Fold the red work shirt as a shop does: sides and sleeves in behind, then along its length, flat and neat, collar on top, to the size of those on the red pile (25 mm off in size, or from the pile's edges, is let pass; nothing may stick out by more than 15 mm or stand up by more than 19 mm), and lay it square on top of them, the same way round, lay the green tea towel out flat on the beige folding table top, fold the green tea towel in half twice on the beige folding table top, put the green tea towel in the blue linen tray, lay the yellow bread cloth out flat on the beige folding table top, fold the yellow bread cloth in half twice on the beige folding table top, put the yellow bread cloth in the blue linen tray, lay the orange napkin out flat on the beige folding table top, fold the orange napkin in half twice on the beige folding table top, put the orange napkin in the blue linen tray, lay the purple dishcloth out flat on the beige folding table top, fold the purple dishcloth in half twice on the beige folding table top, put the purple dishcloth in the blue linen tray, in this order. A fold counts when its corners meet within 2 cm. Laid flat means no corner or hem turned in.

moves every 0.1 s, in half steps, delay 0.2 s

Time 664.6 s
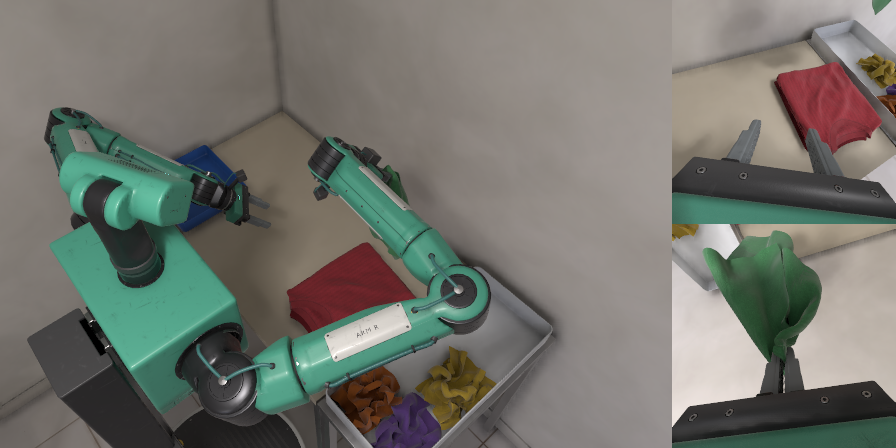C552 R523731473555568548437496578003e547699373 L448810502575564514514504401058e322743517

R433494572507472493500 L480510499504486483500
R433492574507472493500 L480510501504486483500
R433494574507474495500 L480510501504486483500
R435494573509474495500 L480508501504486483504
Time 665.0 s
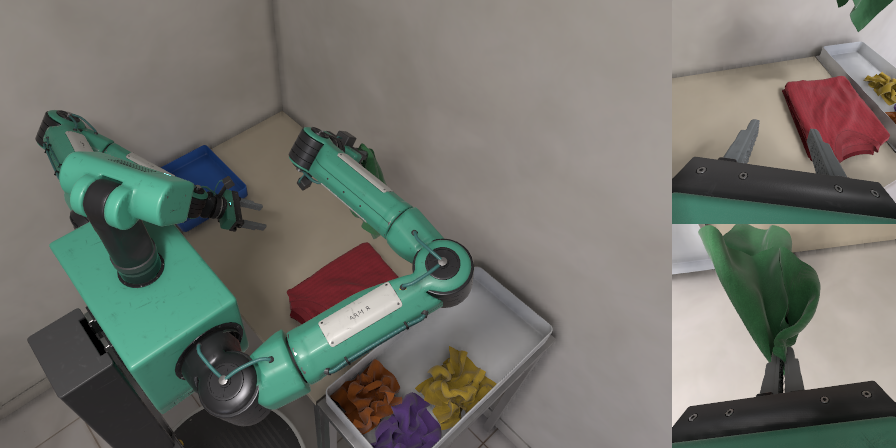C552 R511730487549563560425496566003e543699382 L444813502580556522524504403062e319743515

R433494574509472495500 L480508501504484483500
R435494571507472493500 L480508501504484483500
R435492571507474493500 L480510501504486483500
R437492571507474493500 L480510501504486485503
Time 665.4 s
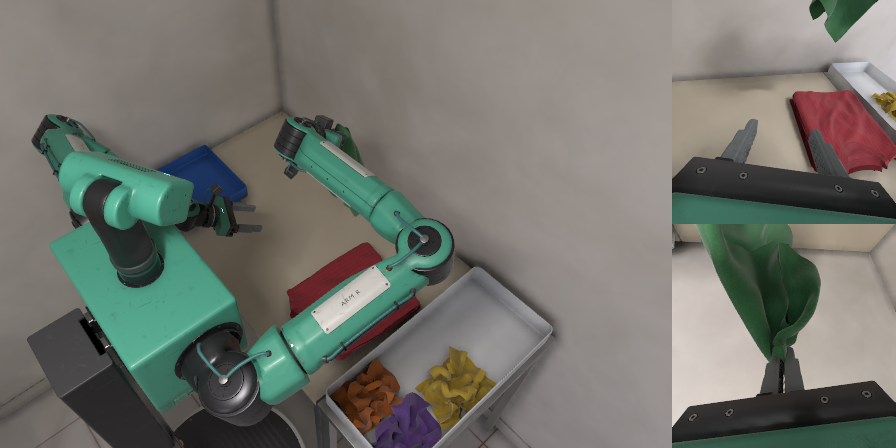C552 R495729505538557573412497548003e535700396 L439815503583544533536503407066e317746513

R442494564507476495500 L482508498504488485500
R453496553507480495500 L486506498504490487500
R466496535506486497500 L490504497503492492500
R480494519504490497500 L494502497501494496500
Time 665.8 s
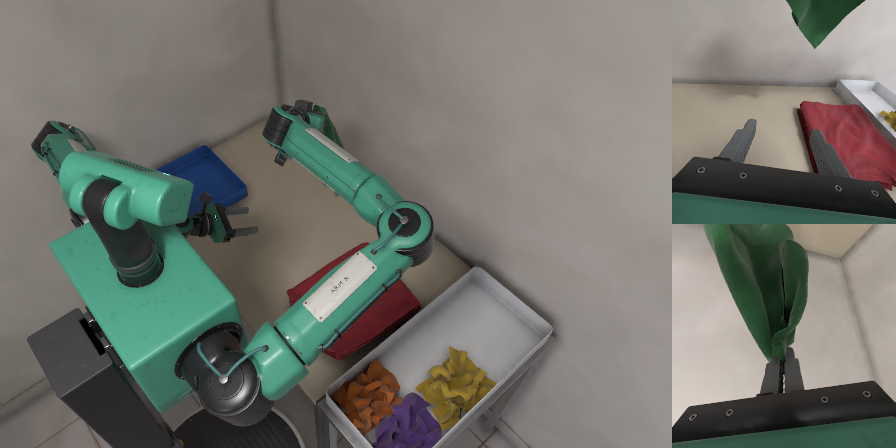C552 R484728519528553580406499533003e529701404 L436817504584535541544501410069e316749511

R493494505
R498496498 L499498496
hold
hold
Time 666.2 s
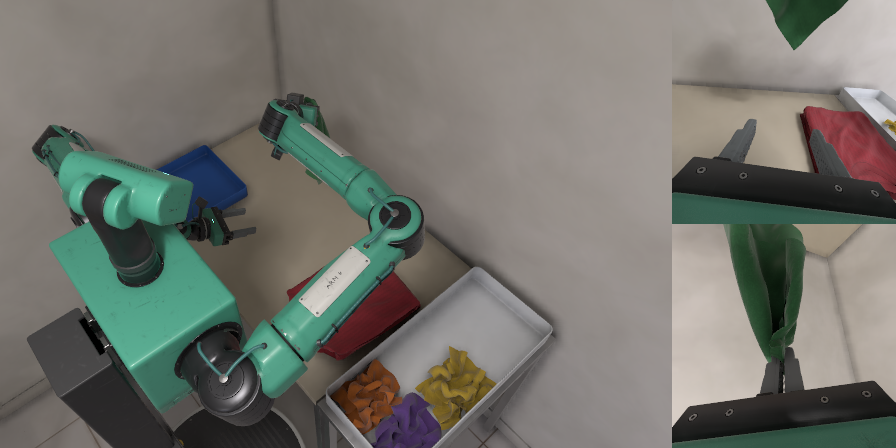C552 R479728525523550583403501526003e526702407 L434818504584531545547500412069e316752511

hold
hold
R501498494
L501498496
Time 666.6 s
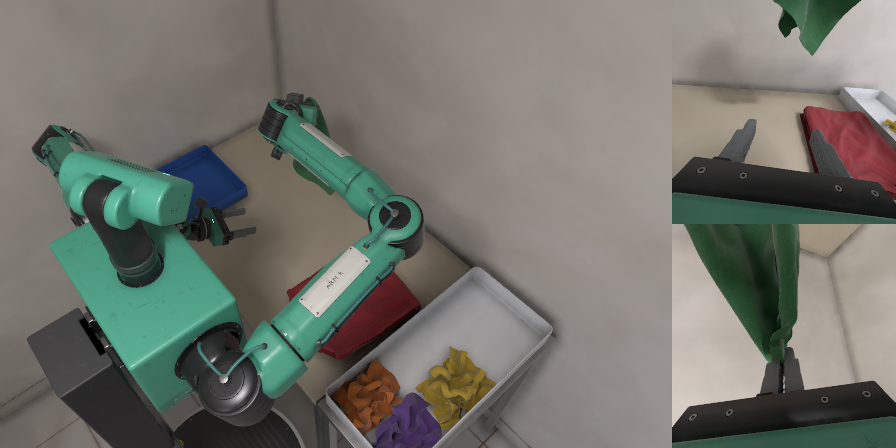C552 R479728525523550583403501526003e526702407 L434818504584531545547500412069e316752510

R501496494
hold
L499496496
hold
